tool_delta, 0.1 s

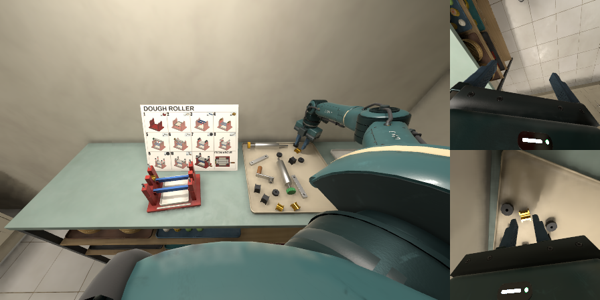R 390 510 582, 0 100 0, 50 0 -87, 31. L -486 311 -89, 0 100 0, -48 0 -88, 110. Base. Head -31 43. Camera 564, 0 69 73, 100 0 0

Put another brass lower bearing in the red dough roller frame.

R499500518500501501500 L500500500 B500500500
